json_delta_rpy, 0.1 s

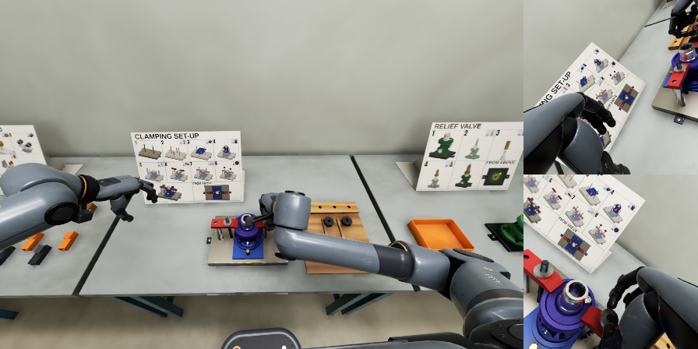R 443 -41 145, -5 10 -99, 100 7 -4, 10, tips 17 27 108, 25 63 109, 6 44 68, -13 42 60. L 459 321 223, 0 0 -100, -85 53 0, 57, tips 17 -10 124, 27 -84 125, 6 -84 125, -13 -40 67. Base. Head -4 47. Camera 130 -5 688, 68 -4 -73, -6 -100 0

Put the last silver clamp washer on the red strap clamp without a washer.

{"right": {"position": {"x": 0.5, "y": 0.0, "z": -2.9}, "grip": 0.00}}
